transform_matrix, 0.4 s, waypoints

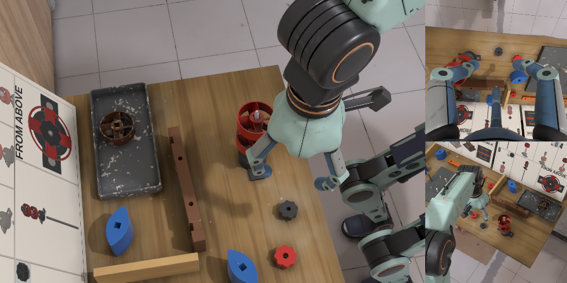R 406 132 1017, 0 -1 -100, 47 88 -1, 68, tips 0 -42 146, 36 21 146, -36 21 146. Base. Camera 590 464 1684, -10 -50 -86, -97 22 -1
matrix: -0.884 0.468 0.000 0.406 0.468 0.884 -0.007 0.132 -0.003 -0.006 -1.000 1.017; gripper: 0.068; thumb: 0.000 -0.042 0.146; index: 0.036 0.021 0.146; middle: -0.036 0.021 0.146
base: 0.000 0.000 0.000

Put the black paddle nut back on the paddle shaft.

matrix: -0.867 0.499 0.000 0.404 0.499 0.867 -0.001 0.141 -0.001 -0.001 -1.000 0.910; gripper: 0.069; thumb: 0.000 -0.043 0.146; index: 0.037 0.021 0.146
